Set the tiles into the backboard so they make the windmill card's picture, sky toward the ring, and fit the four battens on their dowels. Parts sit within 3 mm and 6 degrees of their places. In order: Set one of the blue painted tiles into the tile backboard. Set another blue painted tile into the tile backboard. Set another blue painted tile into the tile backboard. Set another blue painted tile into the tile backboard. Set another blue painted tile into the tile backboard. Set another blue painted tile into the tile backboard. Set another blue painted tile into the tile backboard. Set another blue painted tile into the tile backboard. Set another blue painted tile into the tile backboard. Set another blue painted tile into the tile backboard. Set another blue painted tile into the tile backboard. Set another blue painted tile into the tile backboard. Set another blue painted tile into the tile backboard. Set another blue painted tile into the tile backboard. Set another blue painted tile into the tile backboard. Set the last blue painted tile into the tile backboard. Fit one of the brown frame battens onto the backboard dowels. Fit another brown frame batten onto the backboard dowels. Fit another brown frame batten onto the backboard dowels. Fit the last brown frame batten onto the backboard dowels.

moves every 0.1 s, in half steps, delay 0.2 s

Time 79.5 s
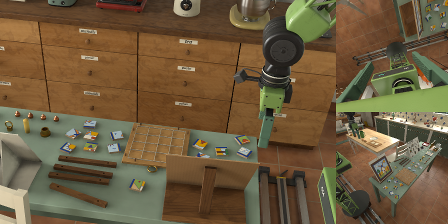C536 R571679471499600498518502598104e643525458

hold
B500500497
B500499489
B500497477
B500496465
B500495454
B500494445
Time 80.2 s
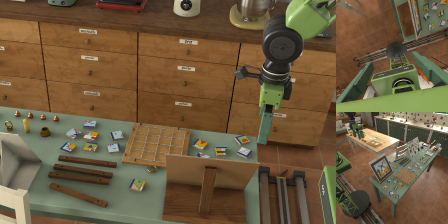C536 R572679478499600498524502597104e643525460

B501493437
B501493431
B501492426
B502491423
B503491422
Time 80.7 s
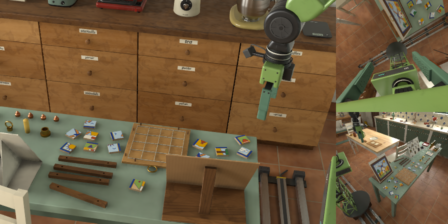C536 R581679503498600498546503589104e646525470

B503492422
B503493424
B504493428
B504493434
B503494441
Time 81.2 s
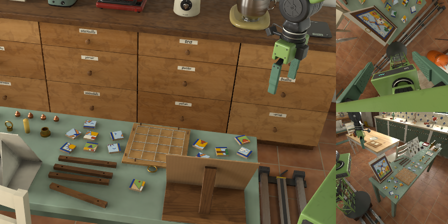C536 R598678531497600499570503572104e651525480

B503496450
B503497460
B502498470
B501499482
hold
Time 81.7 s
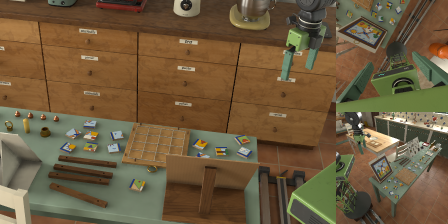C536 R611679546497600499581503559104e654525486

hold
hold
hold
R500500500500500500460
R501500503500500500460
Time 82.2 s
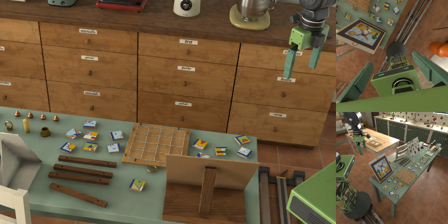C536 R612679546498600499582502558104e655525486

R499504509500498500460
R496514521500496500471
R492526533500496500500
R489540545500494500500
R487550549500492500500
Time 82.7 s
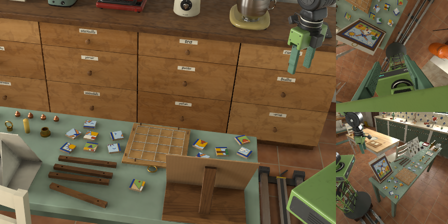C536 R611681550497600499580502560059e651525492

R487560552500492500500
R490568551500492500500
R492576552500492500500
R489580553502492501500
R490584551503492499500
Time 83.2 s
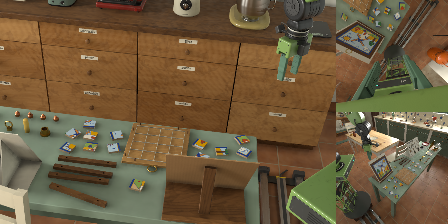C536 R608698564498600498576503565059e636531519

R491588549503492499500
R491594549500492500500
R488596550500492500500
R486596550502492501500
R484596549502492501500
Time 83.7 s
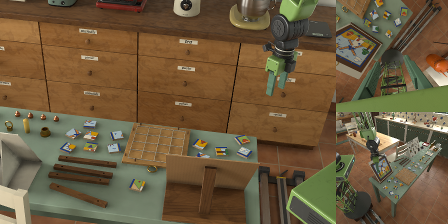C536 R606723578498600498571503571059e620547552

R488598550500492500500
R490602551500492500500
R490604551502494501500
R491606549502494501500
R491610549502492501500
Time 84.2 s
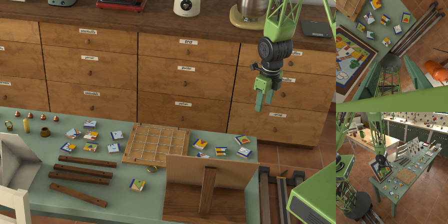C536 R602750591498600498565503576059e607571583

R491614549502492501500
R490618551502492501500
R489618553500492500500
R490614551500494500500
R490602544502494501500
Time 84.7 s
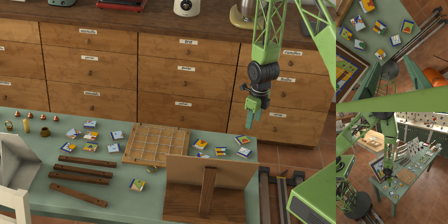C536 R600782605498600498560503580059e599601608

R493576532
R496546517503498499500
R499520509
R498508503500498500500
hold
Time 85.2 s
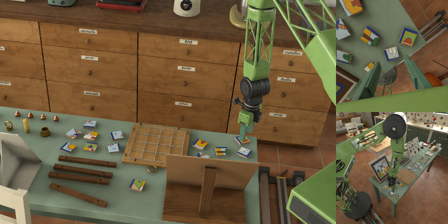C536 R598799612498600499557502582059e596619618

R500500500
hold
hold
R501510498
R502524497
R503548492
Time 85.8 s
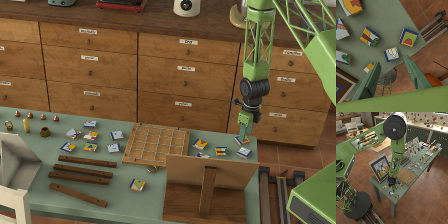C536 R598800612498600498556502583059e596620618

R505566489
R504556491500498500500
R503534492
R502516497
R501508498
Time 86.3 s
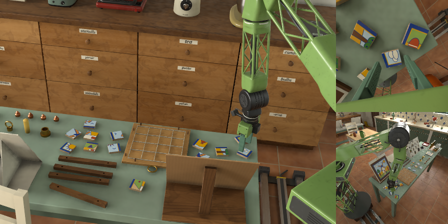C536 R599813610498600498556503583059e594634624

hold
R500500500
hold
hold
R501508498
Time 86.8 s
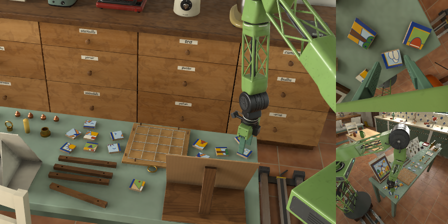C536 R599814610498600498556502583059e593635624

R499518497
R498526499
R500524500
R502516501
R501506503
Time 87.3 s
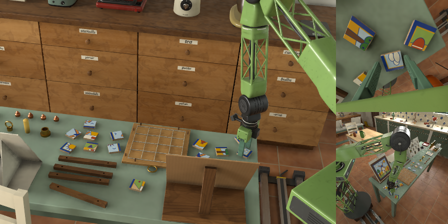C536 R599819610498600498556503583059e593640626

R499502502
R500500500500500500486
R500500500
hold
hold
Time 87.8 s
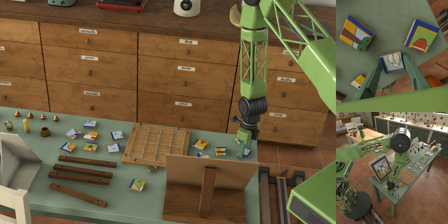C536 R599820610498600498556503583050e593641626

R500498500
R500488500500500500494
R500476500
R500464500
R500458500
R501466498
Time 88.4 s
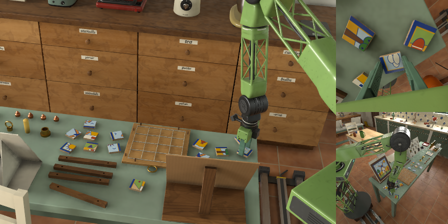C536 R599816610498600498556502583049e593636625

R501478498
hold
hold
hold
R491500499500498500500
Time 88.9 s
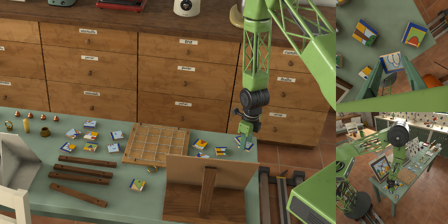C536 R600810610498600498556503583049e594631623

R479500496500496500500
R451500494500492500500
R423500489500486500500
R401498479500482500500
R388498473502480501500
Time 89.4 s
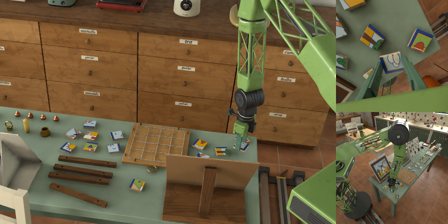C536 R590810608498600498550503586049e585630618

R382500472502478501500
R379500472500478500500
R377500475500478500500
R377500478500478500500
R379502477500480500500
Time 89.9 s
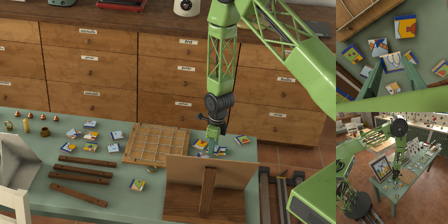C536 R558810601499600498532502595049e559630600

R382504474500480500500
R395508478502480501500
R412510484502484501500
R442508490500490500500
R471504493500494500500
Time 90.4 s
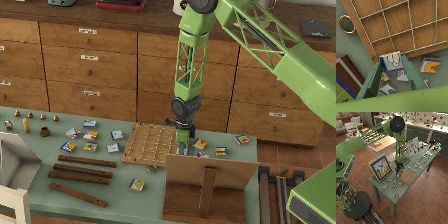C536 R529811595499600498515502599049e541633585

R489502495
R497504498
hold
hold
hold
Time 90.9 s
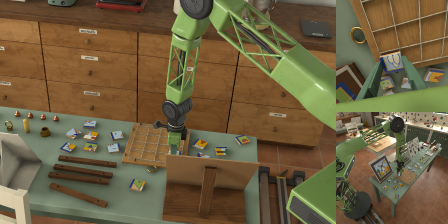C536 R525813594499600498512502599049e539634583

hold
R500506500
R498512499500502500500
R498516499
R501516498
R501512498
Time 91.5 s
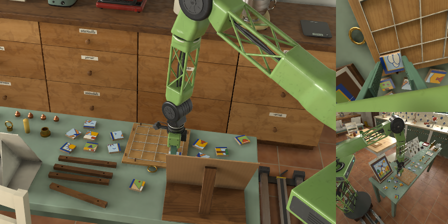C536 R524815594499600498513502599049e538636583

R500508500500500500515
R500504500500500500510
hold
hold
hold
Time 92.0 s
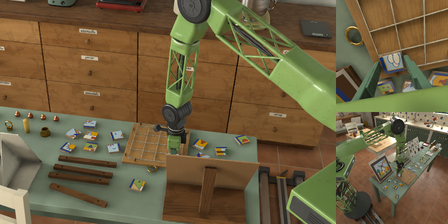C536 R525817594499600498513502599059e537638583

hold
R500492500
R500484500
R507476500500496500500
R519474496500488500500
R546480492500472500500
R569486491500458500500
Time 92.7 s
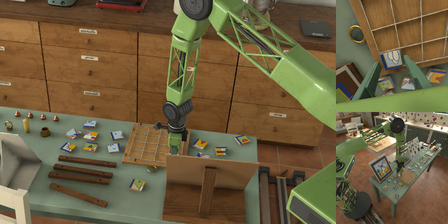C536 R527812593499600498509502600059e539633583

R575494488500454500500
R570498489500456500500
R565502488501458498500
R574502487501452498500
R592500482500440500500
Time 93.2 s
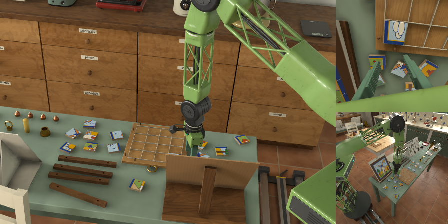C536 R545811591500600498470502595059e547630589

R605500479500434500500
R607500480498432499500
R607502480498432499500
R604502481500432500500
R602504481501434498500
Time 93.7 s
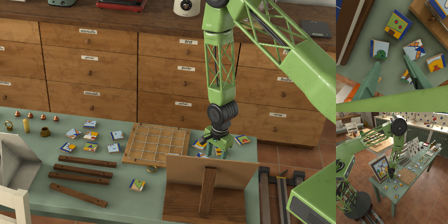C536 R572811586501600498421502561059e560632602

R595508484501440498500
R583512488500448500500
R556512492500466500500
R527508496500484500500
R509504497499494497500
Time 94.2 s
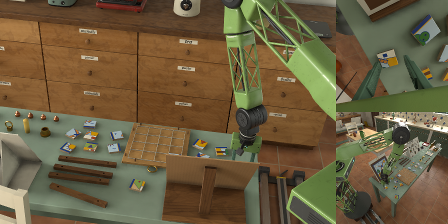C536 R595813583501600499401502516059e574640616

R503504499
R500502500500500500500
hold
R500500500
hold
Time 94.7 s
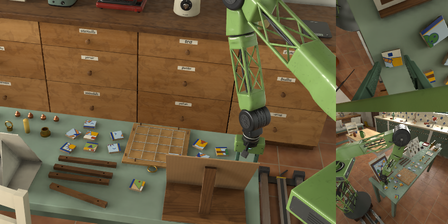C536 R597813582502600499401502513059e575641617

hold
hold
R498508503500502500500
R495518504500504500500
R498526503500504500500
R499526502
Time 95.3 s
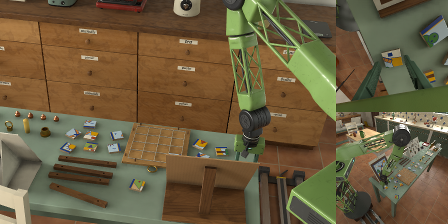C536 R596815583502600499401502514059e574643617

R499516502500502500500
R499508502
hold
hold
R501500498500500500486
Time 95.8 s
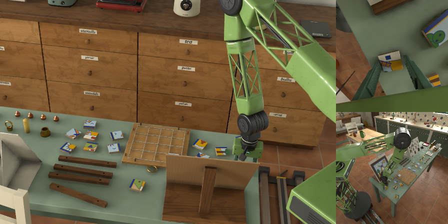C536 R596819583502600499401502516059e573647618

hold
R500500500
hold
R500498500
R500488500500500500494
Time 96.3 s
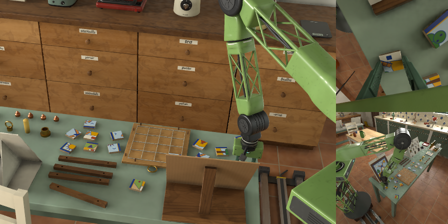C536 R596819583502600499401502516049e573647618

R500478500
R500466500
R500460500
R500468500
R501480498
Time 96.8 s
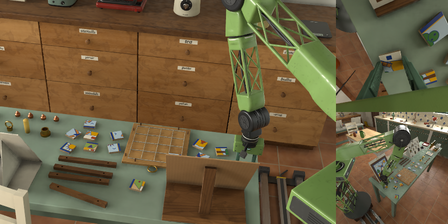C536 R596813583502600499401502516049e575639616

hold
hold
R499500502
hold
hold
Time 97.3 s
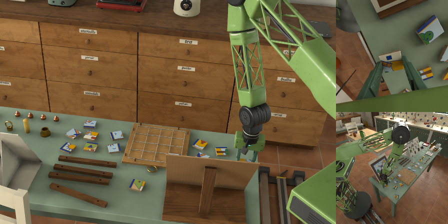C536 R596810583502600499401502516049e575637615

R493500503500504500500
R483500508500510500500
R458500520500524500500
R432500534500538500500
R408500547500548500500
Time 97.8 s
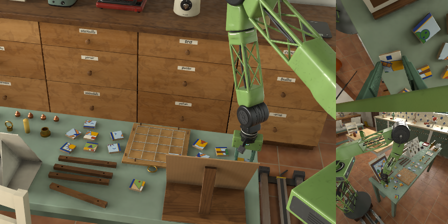C536 R592810585502600498403502525049e573635613

R398498552500556500500
R391496555500560500500
R387498554502560501500
R387500554502560501500
R391500555502560501500
